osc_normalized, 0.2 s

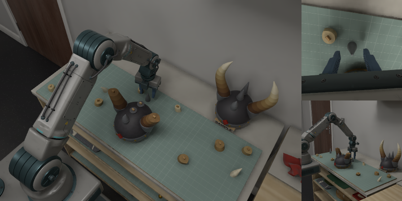R 633 16 67, 0 0 -100, 22 -97 0, 51. Base. Camera 9 -441 1042, 49 34 -80, 59 -80 2

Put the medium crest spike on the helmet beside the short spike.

[-0.003, 0.002, -0.081, -0.012, -0.005, 0.000, 0.29, 0.000, 0.000, 0.000]
